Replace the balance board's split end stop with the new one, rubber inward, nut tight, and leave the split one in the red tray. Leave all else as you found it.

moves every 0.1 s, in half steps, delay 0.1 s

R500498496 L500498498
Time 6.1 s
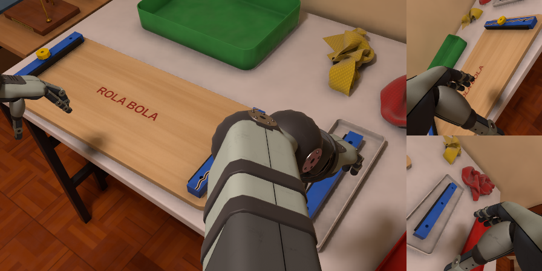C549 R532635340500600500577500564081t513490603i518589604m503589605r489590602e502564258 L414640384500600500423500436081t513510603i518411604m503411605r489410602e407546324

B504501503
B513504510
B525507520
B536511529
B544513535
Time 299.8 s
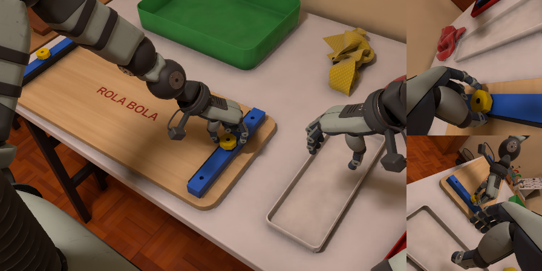C549 R541643357500600500420499560053t512506604i518572605m503572605r490572602e549568279 L499669391502600500401502487022t505484605i518437606m505462558r491465552e433565376

Lt503486498i499515498
Lt502484497i501515497
Lt498485497i502514497
Li503514497
Lt497485497i504514497
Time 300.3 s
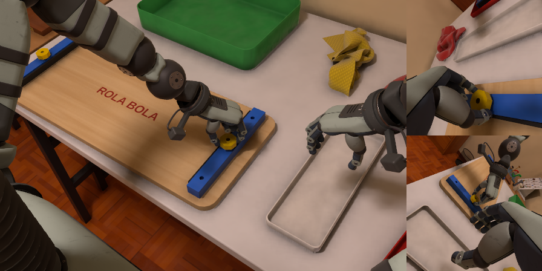C549 R541643357500600500420499560053t512506604i518572605m503572605r490572602e549568279 L499669391502600500401502487018t511481604i513440605m505462558r491465552e433565376

Lt497484497i504515496
Lt497483497i504515496
Lt497481497i503516496
Lt499481498i502516496
Lt501481498i500516496
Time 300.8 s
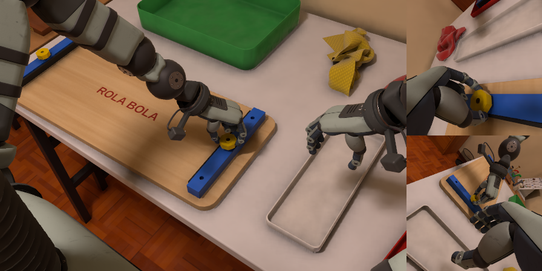C549 R541643357500600500420499560053t512506604i518572605m503572605r490572602e549568279 L499669391502600500401502487015t503480604i521443606m505462558r491465552e433565376

Lt503482498i498515496
Lt496497500i504501500
Lt495500499i504498500
Lt498502500i503497500
Lt504505500i497494500
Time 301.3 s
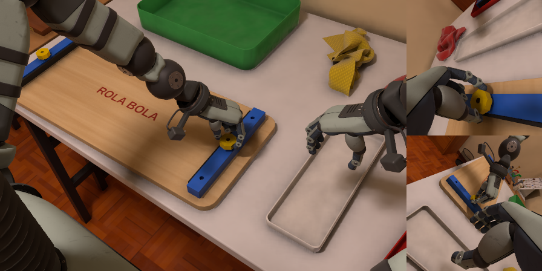C549 R541643357500600500420499560053t512506604i518572605m503572605r490572602e549568279 L499668391502600501401502487010t494477604i528446605m505462558r491465552e433565376

Lt511508500i489492500
Lt516508500i484492500
Lt514504500i486496500
Lt509496499i493504499
Lt504488498i498512498
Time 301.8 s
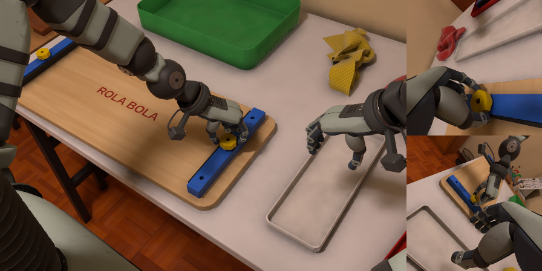C549 R541643357500600500420499560053t512506604i518572605m503572605r490572602e549568279 L499669391502600500401502487023t508484604i515436606m505462558r491465552e433565376

Lt502484497i501516497
Lt499485497i502515497
Li503514497
Lt498485497i504514497
Lt497484497i504515496
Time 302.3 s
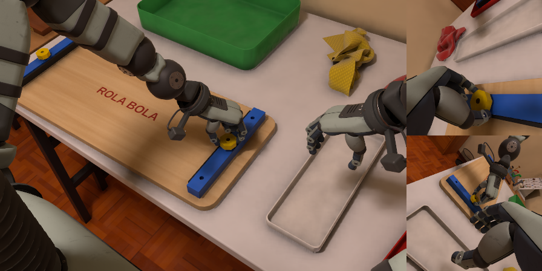C549 R541643357500600500420499560053t512506604i518572605m503572605r490572602e549568279 L499669391502600500401502487018t509482604i514441605m505462558r491465552e433565376

Lt497483497i504515496
Lt497482497i503516496
Lt499481498i503516496
Lt500481498i501516496
Lt503481499i499516497
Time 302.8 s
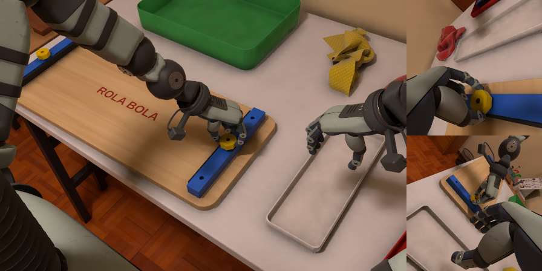C549 R541643357500600500420499560053t512506604i518572605m503572605r490572602e549568279 L499669391502600500401502487012t500478604i523444605m505462558r491465552e433565376

Lt497496500i503502500
Lt496499499i504499500
Lt497500499i504498499
Lt501503500i499495500
Lt508507500i492492500
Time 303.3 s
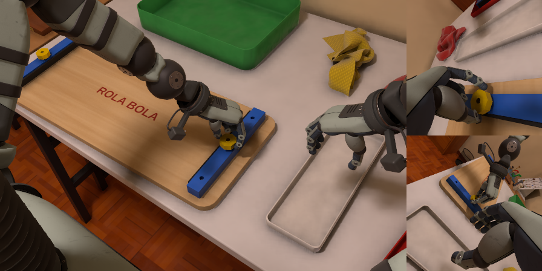C549 R541643357499600500420499560053t512506604i518572605m503572605r490572602e549568279 L499669391502600500401502487010t493476604i530445605m505462558r491465552e433565376

Lt515509500i486492500
Lt516507500i485494500
Lt512500500i490501500
Lt506491499i496509499
L498500500t503485498i500515498
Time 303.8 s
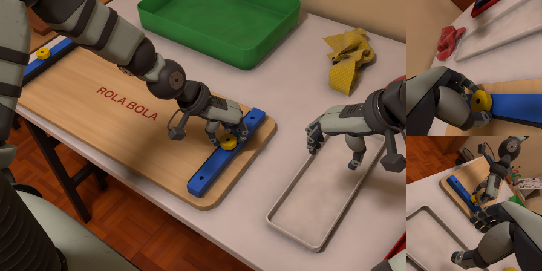C549 R541643357500600500420499560053t512506604i518572605m503572605r490572602e549568279 L499669391502600500401502487022t511484604i513437606m505462558r491465552e433565376

Lt499485497i502515497
Lt498485497
Lt498485497i503514496
Lt497484497i503515496
Lt497483497i504515496
Lt497482497i504516496
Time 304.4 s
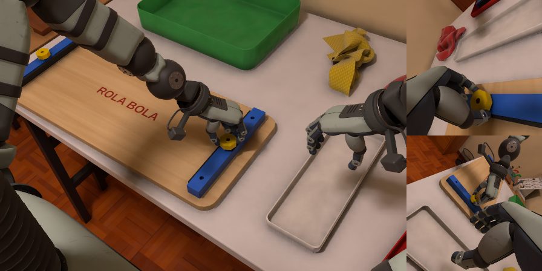C549 R541643357500600500420499560053t512506604i518572605m503572605r490572602e549568279 L499669391502600500401502487017t508481604i515441606m505462558r491465552e433565376

Lt498481497i504516496
Lt499481498i502517496
Lt501481498
Lt496495500i503504500
Lt496498500i504501500
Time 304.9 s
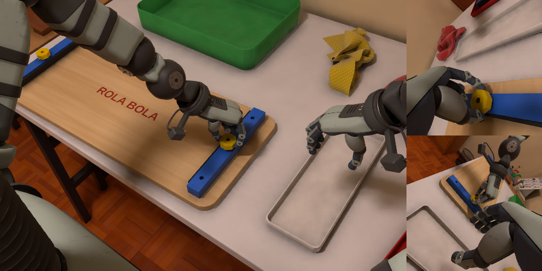C549 R541643357500600500420499560053t512506604i518572605m503572605r490572602e549568279 L499669391502600500401502487010t498477604i526446605m505462558r491465552e433565376

Lt496500499i504498500
Lt499502500i501497500
Lt506506500i495493500
Lt513508501i488492500
Lt516508500i484493500
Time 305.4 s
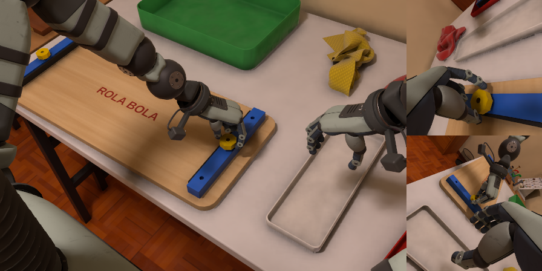C549 R541643357499600500420499560053t512506604i518572605m503572605r490572602e549568279 L499669391502600500401502487013t495478604i529443606m505462558r491465552e433565376

Lt513503500i487498500
Lt508495499i494506499
Lt504487498i499513498
Lt502484497i501516497
Lt499485497i502515497
